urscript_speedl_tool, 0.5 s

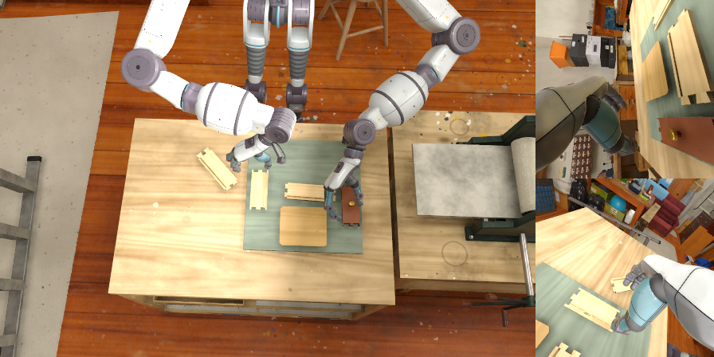R -77 1511 608, 9 99 -7, -100 9 -1, 79, tips 21 8 153, 30 107 155, 6 108 154. L 235 1511 458, 34 61 -71, 85 13 52, 75, tips 22 -10 153, 30 -106 155, 6 -106 154. Base. Camera 1636, -2 94 35, 100 2 0

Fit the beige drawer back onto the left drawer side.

speedl(in_tool([0.010, -0.024, 0.097, -0.17, -0.11, 0.09]), a=5) # right
rq_move(84) # right
set_thumb([0.000, 0.000, 0.000]) # right
set_index([0.000, 0.000, 0.000]) # right
set_middle([0.000, 0.000, 0.000]) # right
speedl(in_tool([0.000, 0.000, 0.000, 0.00, 0.00, 0.00]), a=5) # left
rq_move(94) # left
set_thumb([0.000, 0.000, 0.000]) # left
set_index([0.000, 0.000, 0.000]) # left
set_middle([0.000, 0.000, 0.000]) # left
set_base([0.000, 0.000, 0.000])
